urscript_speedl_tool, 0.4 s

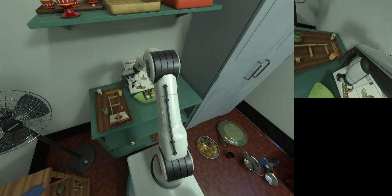R -154 662 718, 1 100 0, -88 1 48, 42, tips 21 35 177, 34 98 178, 9 98 178, -14 57 94, -30 55 85. Base. Camera 788, 0 76 65, 100 0 0

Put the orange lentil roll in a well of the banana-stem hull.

speedl(in_tool([0.101, 0.161, 0.012, -0.01, 0.00, -0.08]), a=5)
rq_move(177)
set_thumb([0.000, 0.000, 0.000])
set_index([0.000, 0.000, 0.000])
set_middle([0.000, 0.000, 0.000])
set_ring([0.000, 0.000, 0.000])
set_little([0.000, 0.000, 0.000])
set_base([0.000, 0.000, 0.000])
